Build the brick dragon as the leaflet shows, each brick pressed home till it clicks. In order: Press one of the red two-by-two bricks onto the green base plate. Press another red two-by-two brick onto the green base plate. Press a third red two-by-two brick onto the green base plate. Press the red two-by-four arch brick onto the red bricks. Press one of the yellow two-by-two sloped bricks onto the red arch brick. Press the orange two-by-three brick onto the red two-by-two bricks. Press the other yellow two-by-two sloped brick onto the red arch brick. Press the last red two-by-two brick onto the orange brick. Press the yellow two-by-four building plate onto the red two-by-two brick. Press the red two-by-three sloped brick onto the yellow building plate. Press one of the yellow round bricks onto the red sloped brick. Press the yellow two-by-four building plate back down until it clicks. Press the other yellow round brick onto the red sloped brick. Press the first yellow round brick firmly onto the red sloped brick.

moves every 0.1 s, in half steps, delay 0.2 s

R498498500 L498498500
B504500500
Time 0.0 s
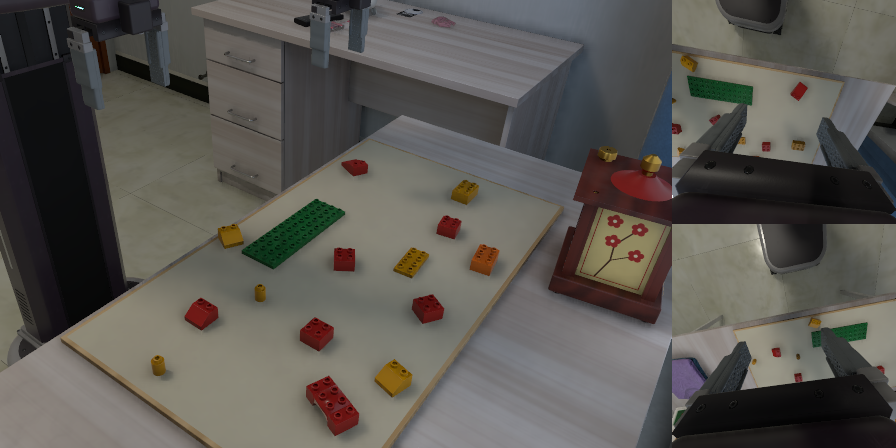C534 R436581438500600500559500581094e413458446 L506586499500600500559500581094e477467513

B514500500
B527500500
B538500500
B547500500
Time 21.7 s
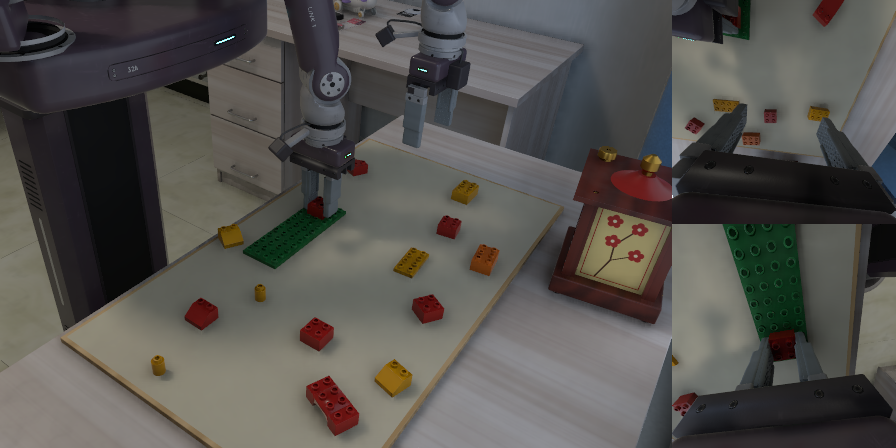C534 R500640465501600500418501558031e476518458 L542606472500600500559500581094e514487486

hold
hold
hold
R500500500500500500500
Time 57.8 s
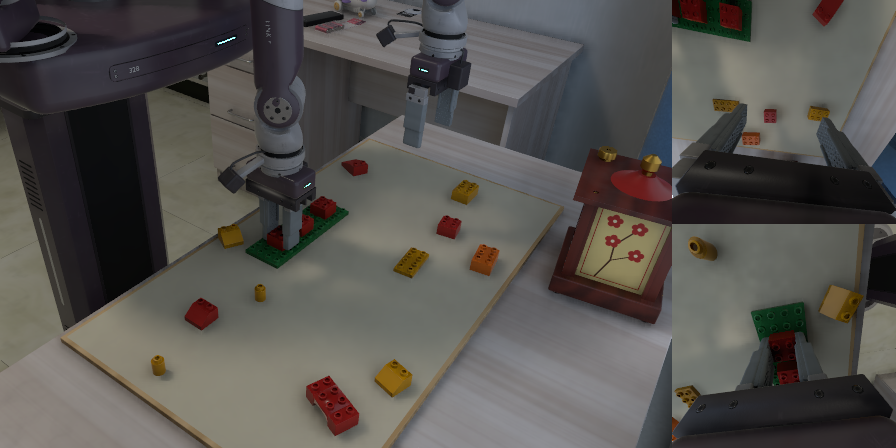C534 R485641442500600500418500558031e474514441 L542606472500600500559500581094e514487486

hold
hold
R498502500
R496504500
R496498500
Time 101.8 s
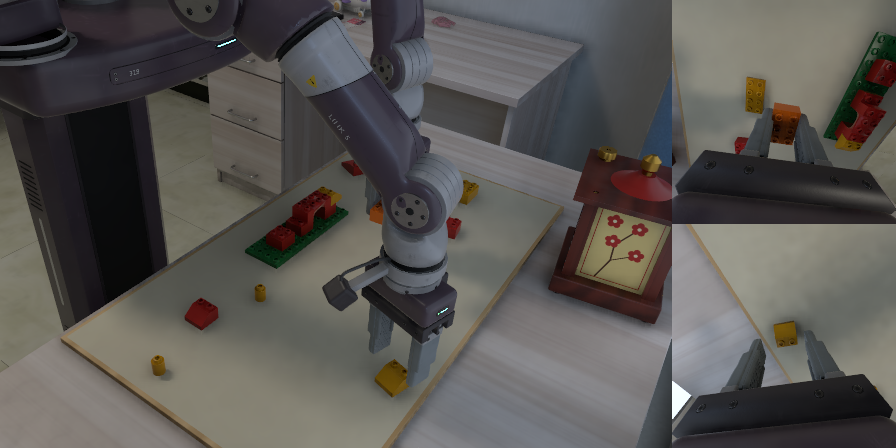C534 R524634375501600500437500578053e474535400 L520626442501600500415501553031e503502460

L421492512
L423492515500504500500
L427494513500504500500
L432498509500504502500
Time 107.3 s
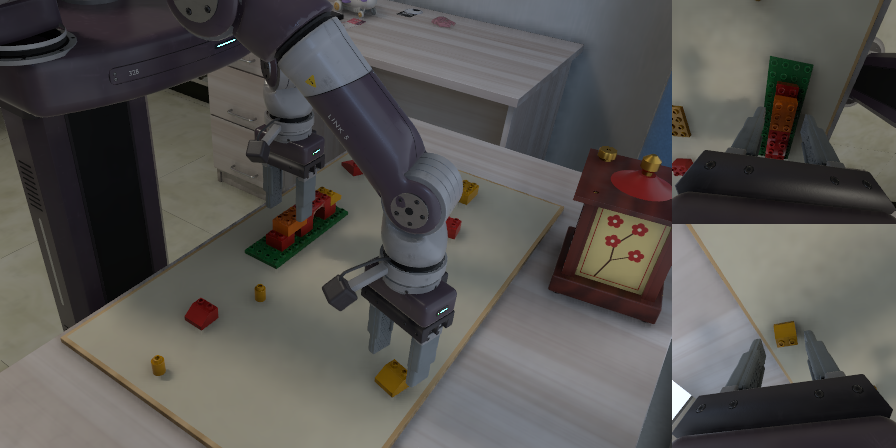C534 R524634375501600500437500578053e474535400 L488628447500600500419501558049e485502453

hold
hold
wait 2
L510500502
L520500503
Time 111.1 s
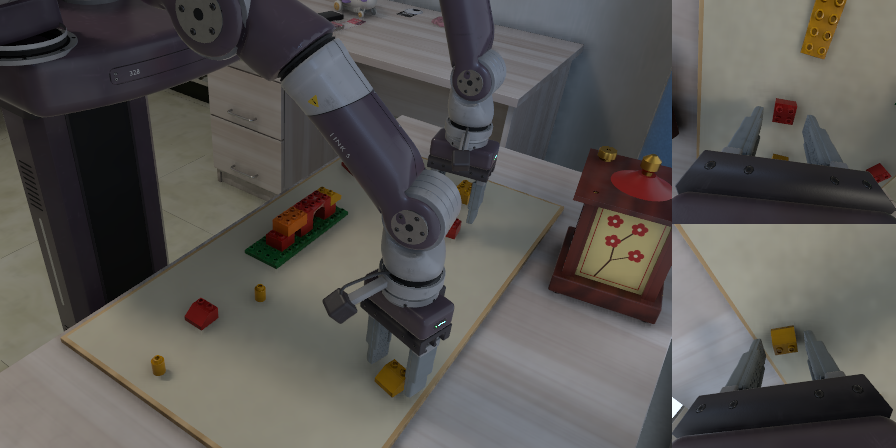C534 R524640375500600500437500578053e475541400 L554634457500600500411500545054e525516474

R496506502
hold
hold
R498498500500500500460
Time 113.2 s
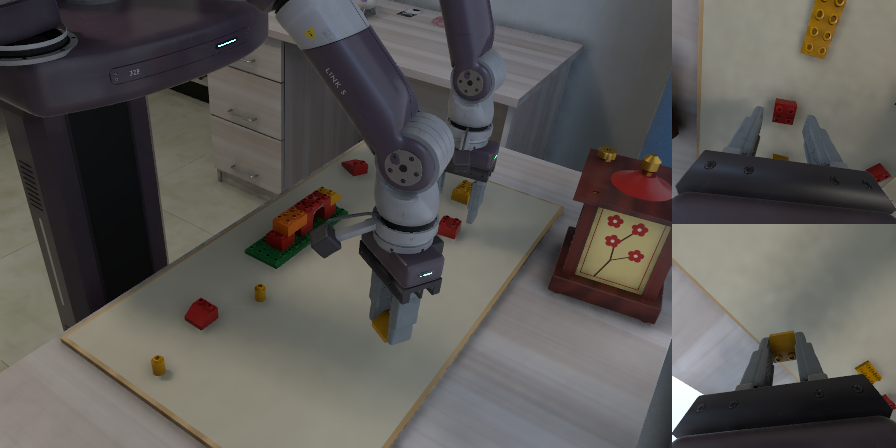C534 R521627385500600500465500594031e473523405 L554634457500600500411500545054e525516474

R484496535502532500500
R486498535500534500500
R488498536500534500500
R488496534500532500500
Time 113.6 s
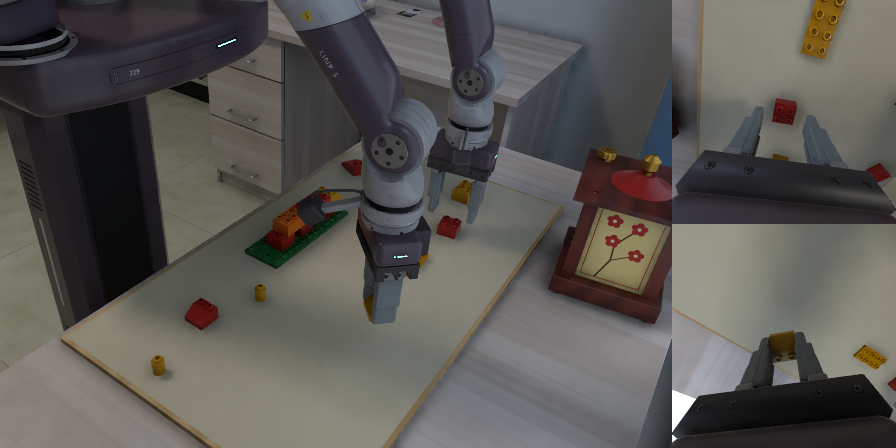C534 R518626393500600500491500600031e473519409 L554634457500600500411500545054e525516474

R488496534500532500500
R488496536502532500500
R486496533502532500500
R484496533500534500500
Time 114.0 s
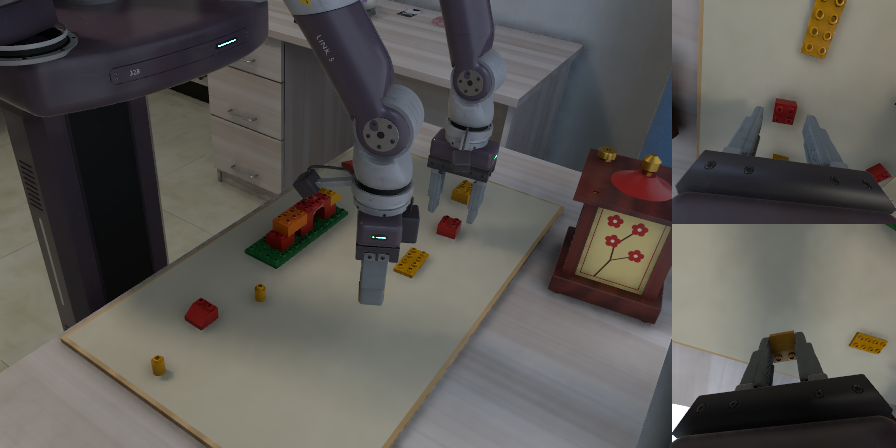C534 R516626400500600500516500599031e473516414 L554634457500600500411500545054e525516474

R484496533500534500500
R486496533502532500500
R487496531502532500500
R489496532500534500500
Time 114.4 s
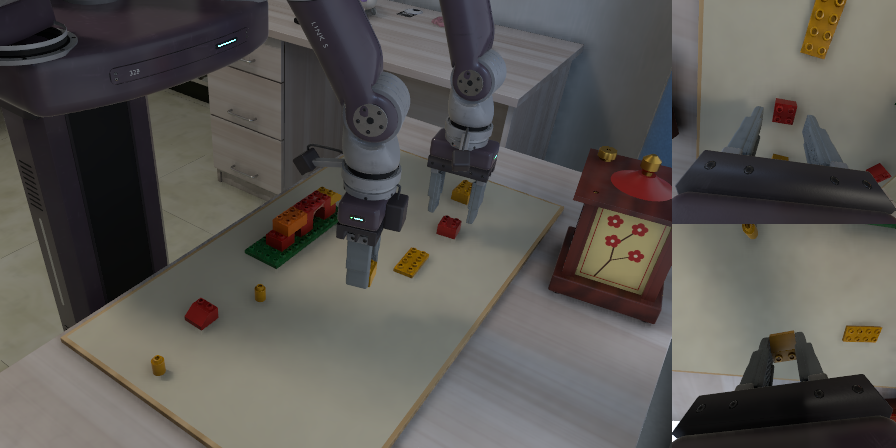C534 R513625407500600500541500591031e472513418 L554634457500600500411500545054e525516474

R486496533500534500500
R487494531500532500500
R486494533502532500500
R488496536502532500500
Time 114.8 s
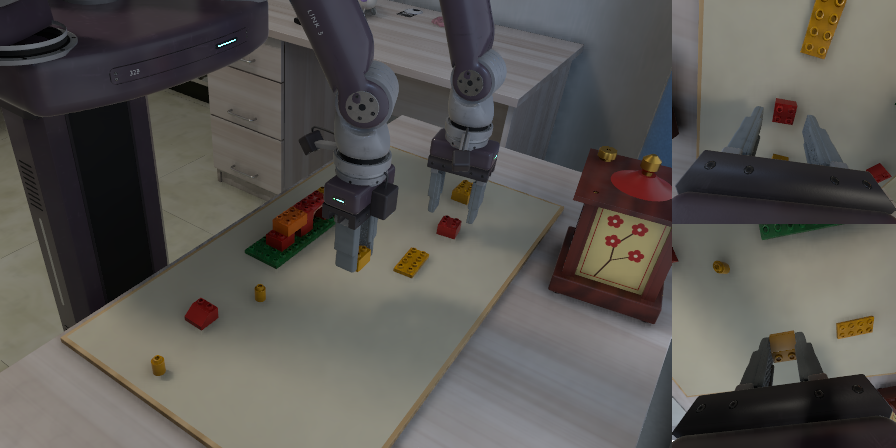C534 R511625414500600500560500580031e471511422 L554634457500600500411500545054e525516474

R488500536500532500500
R488498536500534500500
R484496537500534500500
R484494537500532500500
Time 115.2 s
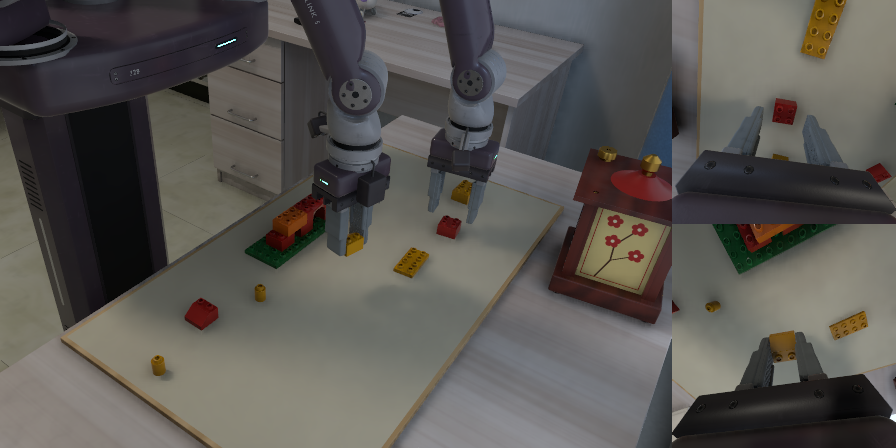C534 R509625423500600500581500559031e471509427 L554634457500600500411500545054e525516474

R486496533502532500500
R487498531502532500500
R487498531500534500500
R487496531500534500500
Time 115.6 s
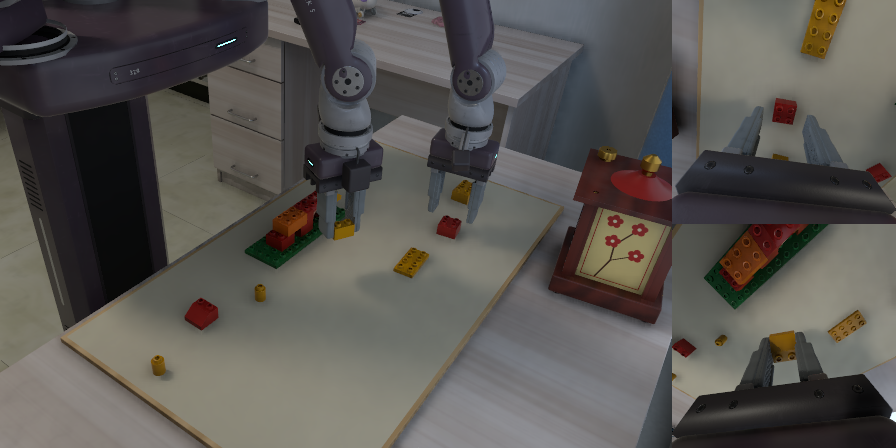C534 R506624430500600500593500537031e470507432 L554634457500600500411500545054e525516474

R489496530502532500500
R489498530502532500500
R486498533500534500500
R486498533500534500500
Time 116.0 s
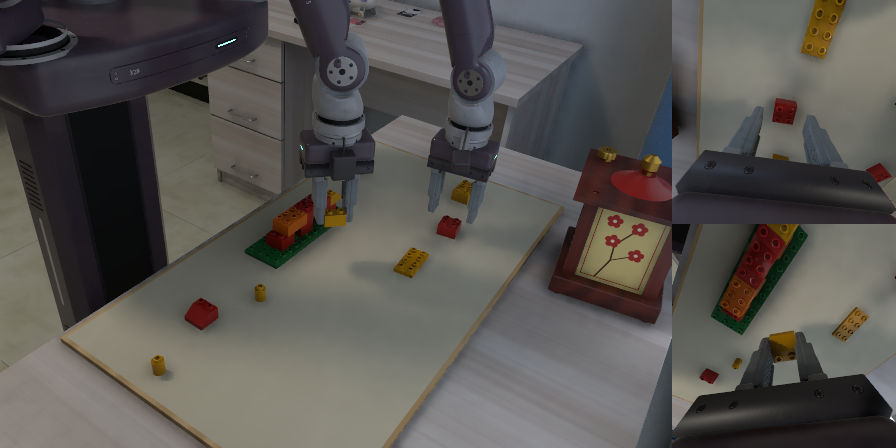C534 R504624436500600500599500515031e469506436 L554634457500600500411500545054e525516474

R487498531500532500500
R487498531500532500500
R486496533500532500500
R486496533502532500500
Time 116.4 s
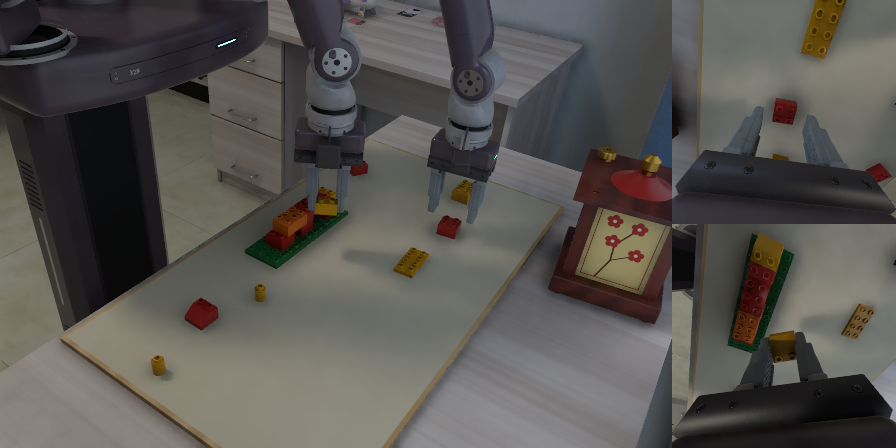C534 R502624445500600499599500486031e468505441 L554634457500600500411500545054e525516474

R486498533502534500500
R488498534500534500500
R489498532500530500500
R487498529500528498500
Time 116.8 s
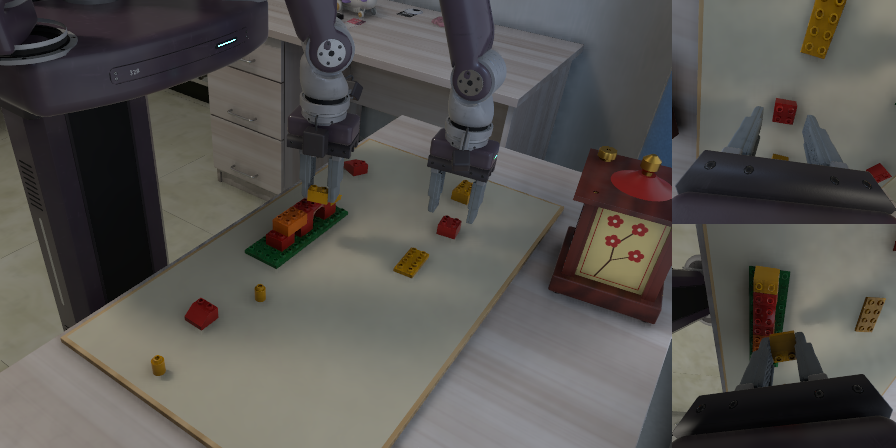C534 R500623451500600500593500464031e467505446 L554634457500600500411500545054e525516474

R487500525500526498500
R489504520502522500500
R491514516502516500500
R494522510500510500500
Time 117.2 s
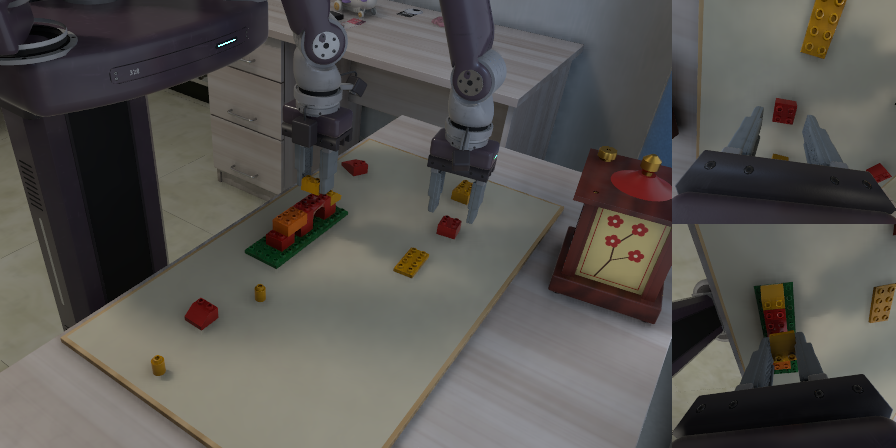C534 R497624457500600500583500445031e466505450 L554634457500600500411500545054e525516474

R496520506
R496516502
R498510500
R498504498
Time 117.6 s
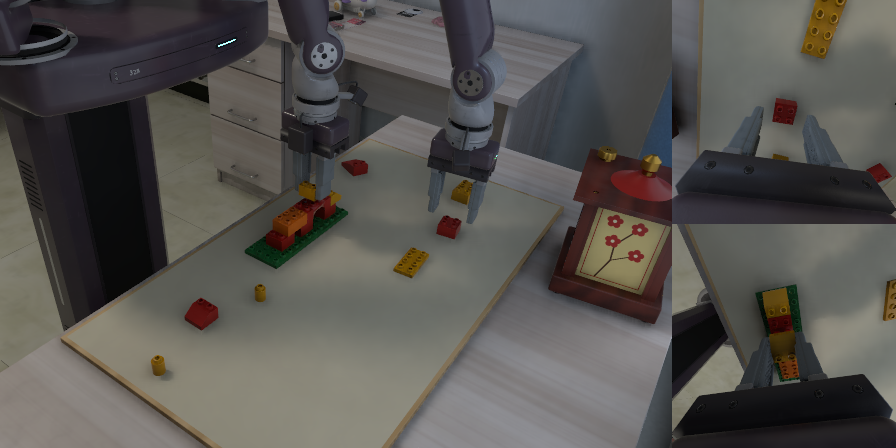C534 R497629459500600500581500442031e467508451 L554634457500600500411500545054e525516474

hold
R496500500
hold
hold
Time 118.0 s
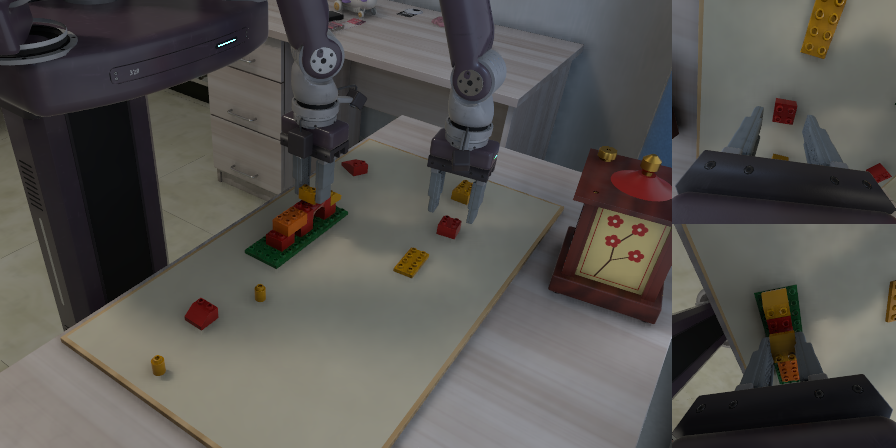C534 R497630459500600500582500442031e468509451 L554634457500600500411500545054e525516474

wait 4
R498500500500502500500
R498500502
R498500502
R498502502
R498504500
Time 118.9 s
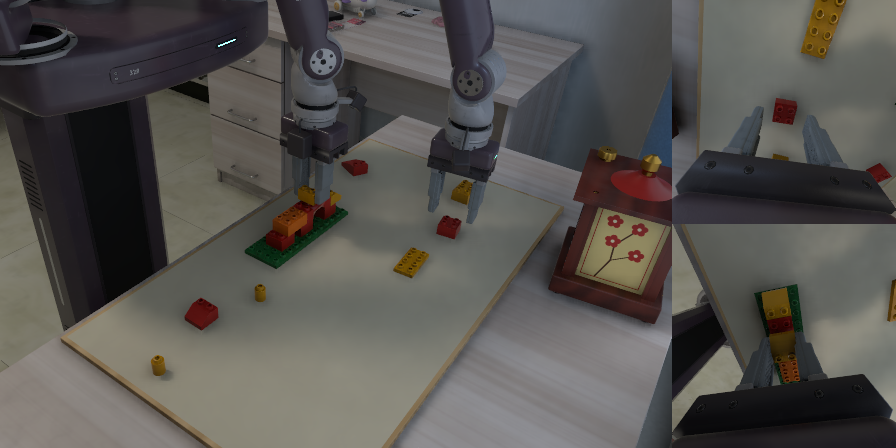C534 R497630459500600500581500441031e468509452 L554634457500600500411500545054e525516474

hold
hold
R498500500
hold
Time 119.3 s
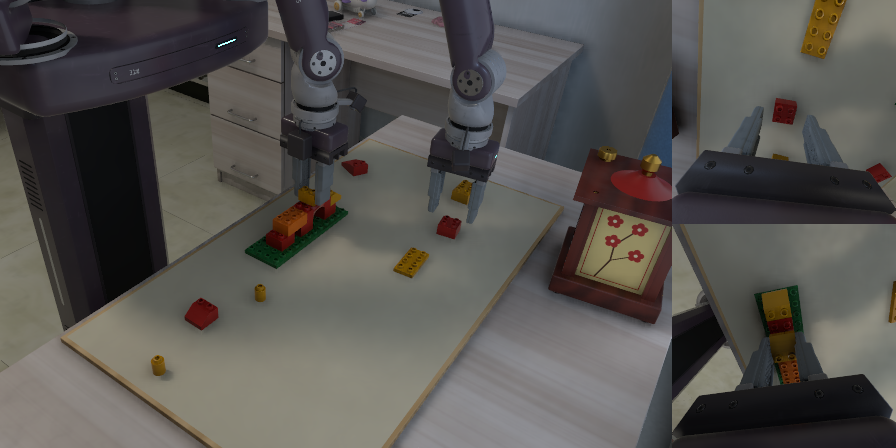C534 R497631459500600500581500442031e468510452 L554634457500600500411500545054e525516474

hold
R498502500
R498508500
R498512500
R498512500
R498512500
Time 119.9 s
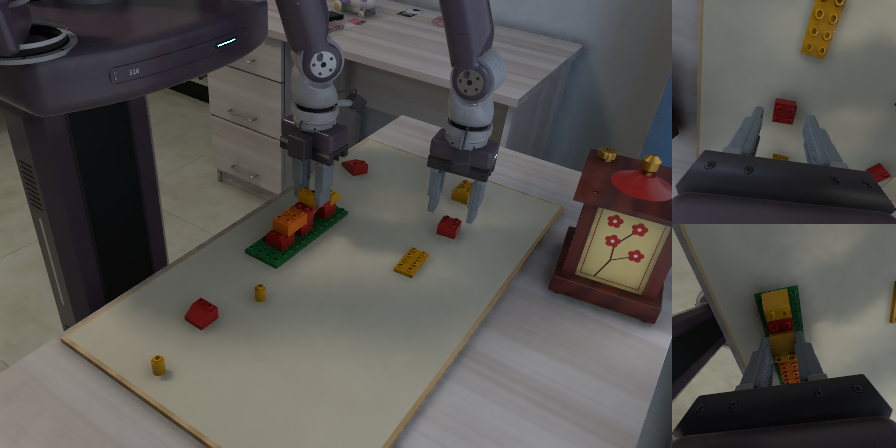C534 R497631459500600500581500442031e468511452 L554634457500600500411500545054e525516474

R498514500
R498516500
hold
hold
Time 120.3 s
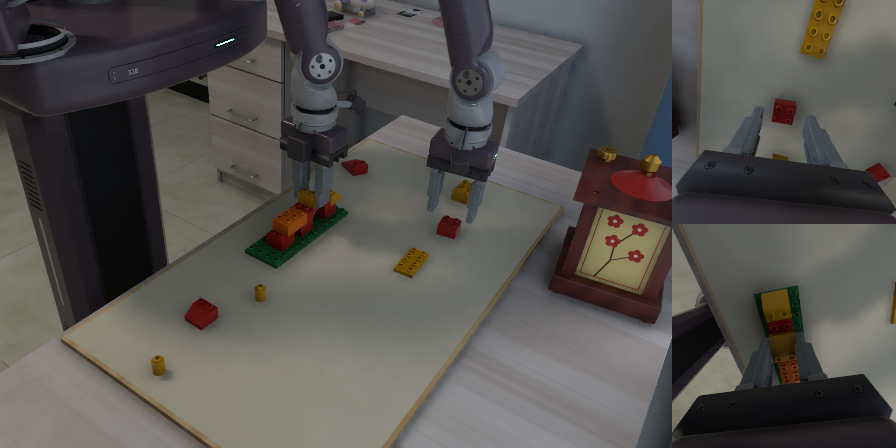C534 R497631459500600500581500441031e468511452 L554634457500600500411500545054e525516474

hold
hold
R498518500
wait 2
R498508500
R498502500500500500518
R498500500
hold
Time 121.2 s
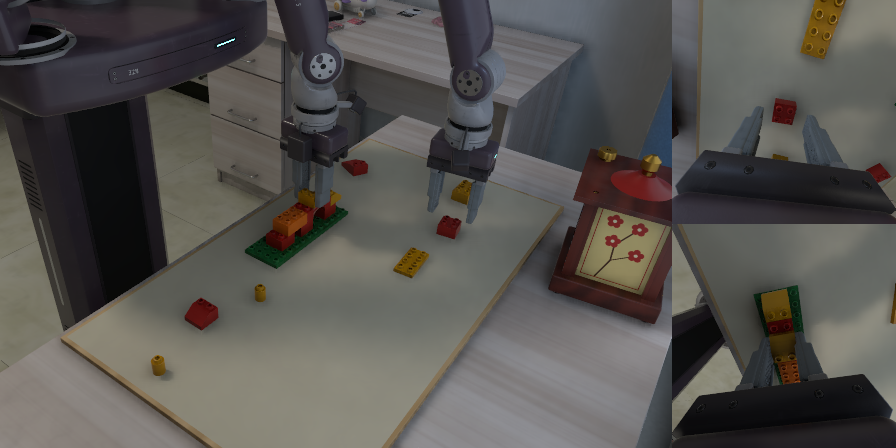C534 R497632459500600500581500441045e468511452 L554634457500600500411500545054e525516474

hold
R496496500
R496492500
R498488498
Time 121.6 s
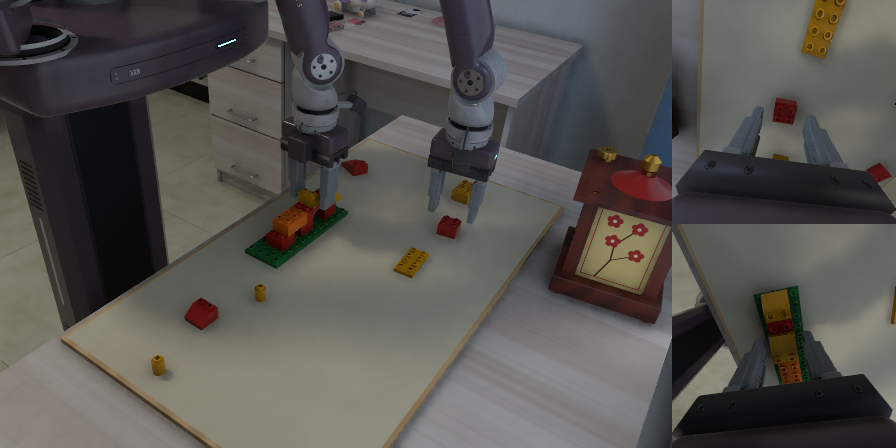C534 R497631459500600500581500441049e468511452 L554634457500600500411500545054e525516474

R498482498
R498476496
R498474498
R498476500
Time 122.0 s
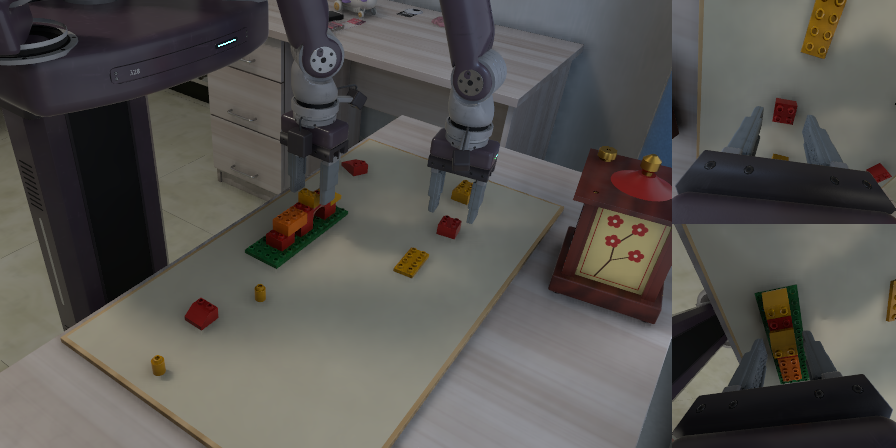C534 R497627458500600500581500441049e467508451 L554634457500600500411500545054e525516474

R498482500
R498488500
R498492500
hold
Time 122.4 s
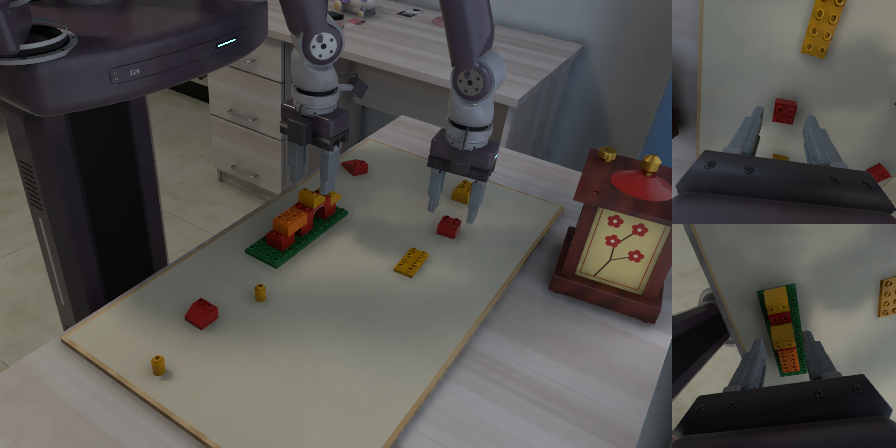C534 R497624459500600500581500441049e466504451 L554634457500600500411500545054e525516474

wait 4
R496500500
hold
hold
hold
R494500492500496500500
R489502483500490500503
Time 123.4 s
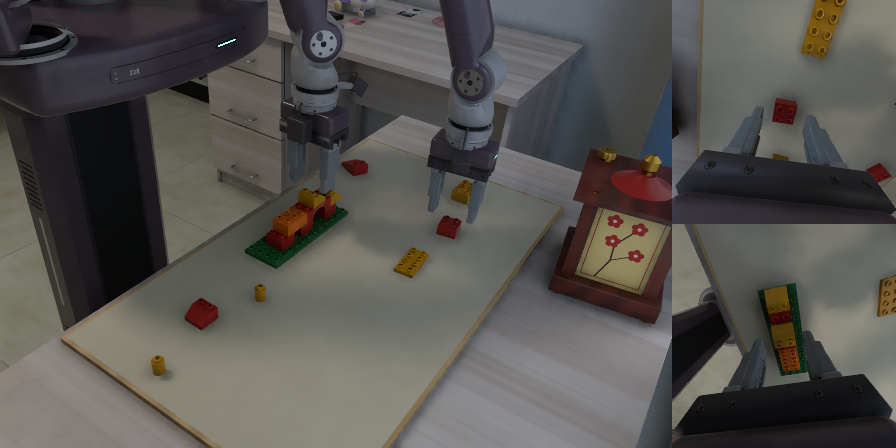C534 R497624458500600500581500442049e466504451 L554634457500600500411500545054e525516474

R483502475500486498500
R479502467500482500496
R476502459500478500500
R472504453500474500496
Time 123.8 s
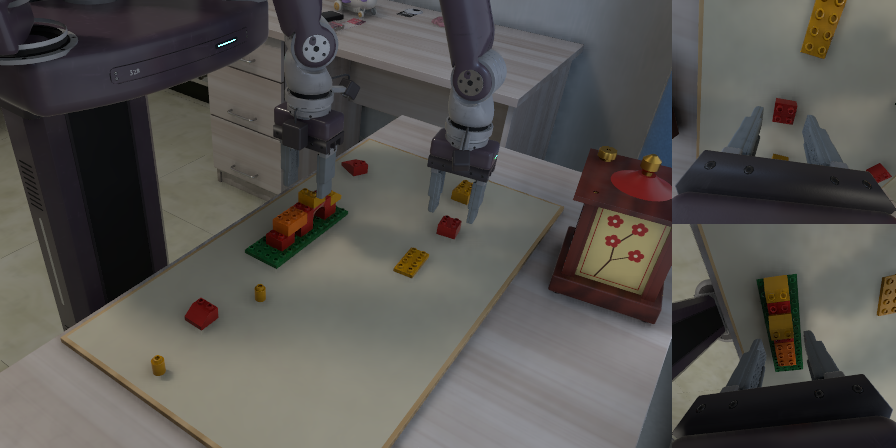C534 R493625452500600500588500452046e465504448 L554634457500600500411500545054e525516474

R470502447500470500500
R467502442500468500500
R467502440498468500500
R467502440498468500500
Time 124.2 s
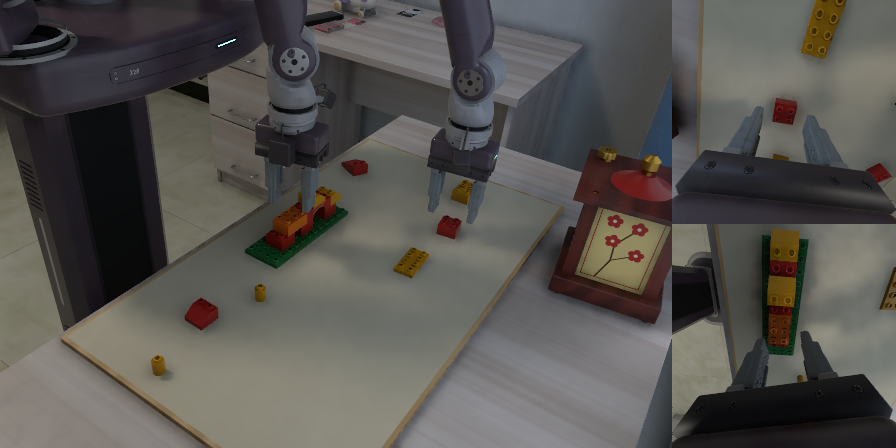C534 R486625440500600500597500474044e464502440 L554634457500600500411500545054e525516474

R469504443500468500500
R466506444500470500496
R466504444498470500500
R466504444498468500500
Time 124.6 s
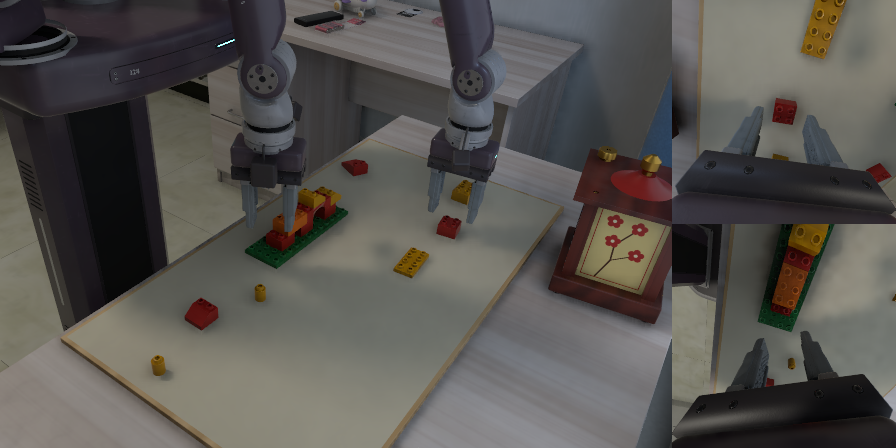C534 R480627428501600501600499498040e462502430 L554634457500600500411500545054e525516474

R467504440498468502500
R469502439498468502497
R469502439500468500500e482504449
R469504441500468500500
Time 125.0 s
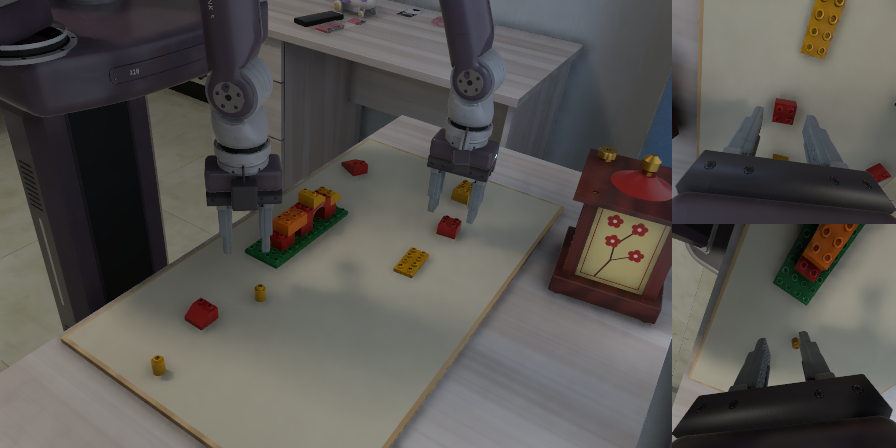C534 R473627416500600500598500520037e460502420 L554634457500600500411500545054e525516474

R469504443500468500500
R469504443500470500500
R471504443498470500500
R469504443498468500500
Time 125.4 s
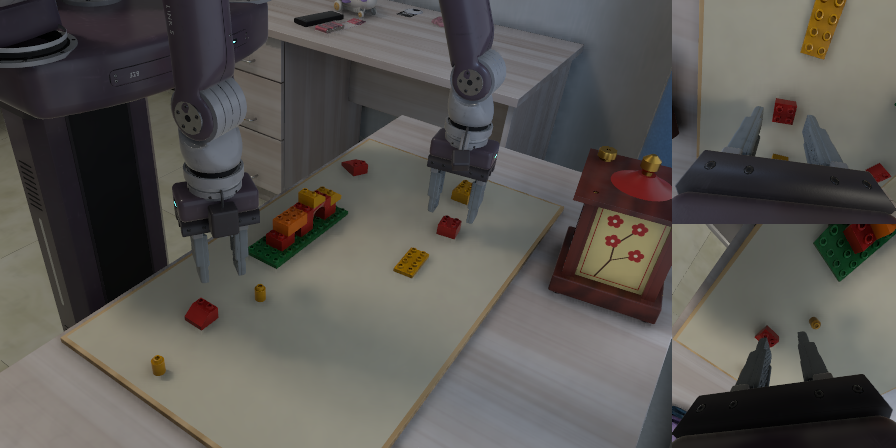C534 R467629403500600501590500543037e455503409 L554634457500600500411500545054e525516474

R469504443500468500500
R471502443500468500500
R468502445500470500500
R470502447500472500500
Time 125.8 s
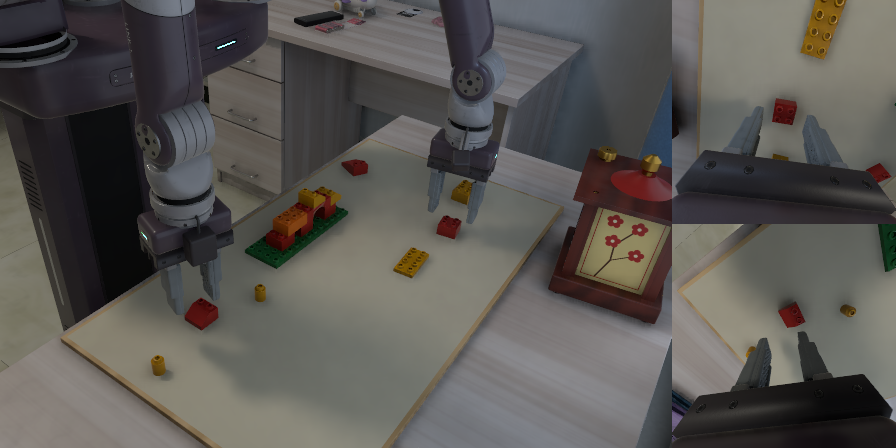C534 R460630391500600500577500564037e451503398 L554634457500600500411500545054e525516474

R474504453500476500500
R480506459500480500500
R483508467500482500500
R487510475498486500500
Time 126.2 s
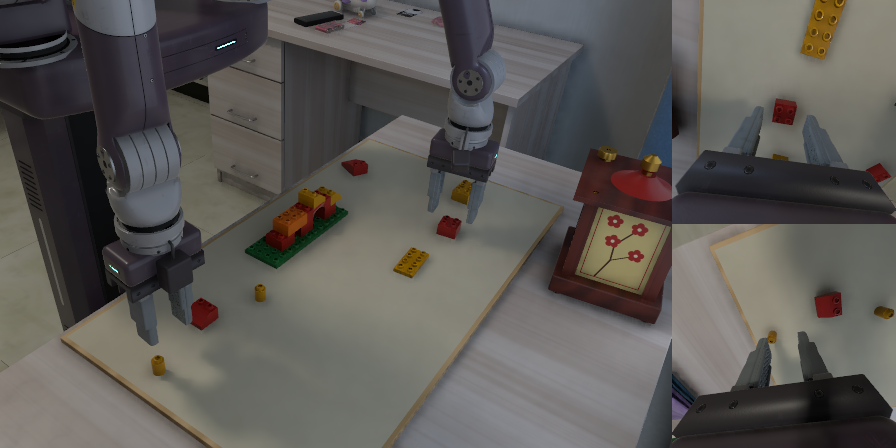C534 R454631380500600501564500577037e446505390 L554634457500600500411500545054e525516474

R493514488498492500500
R496514498
R498506500
hold
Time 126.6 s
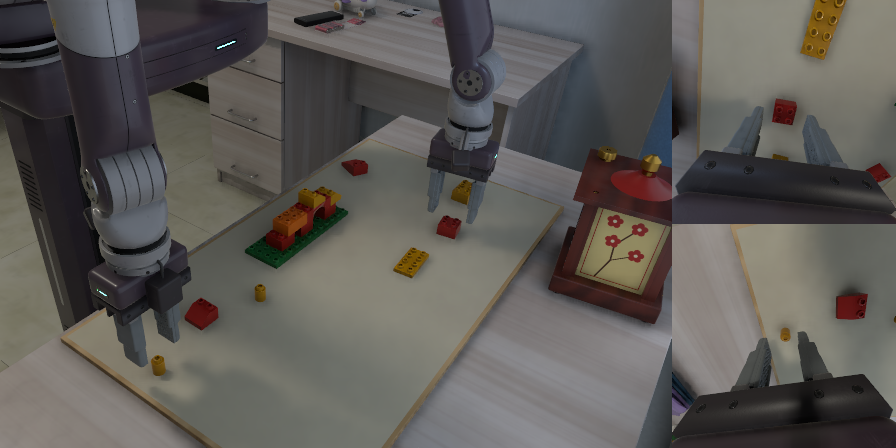C534 R452634377500600500558500582037e445508387 L554634456500600500411500545054e525516474

Re477506523
hold
hold
L498502502
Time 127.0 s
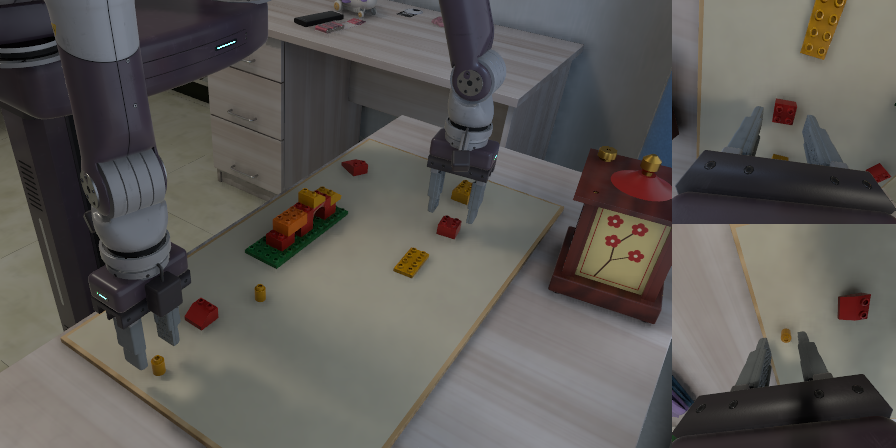C534 R452634377500600500558500582037e444508387 L554634457500600500411500545054e525516474

L498508502
L498512502
L498516502
L498520502
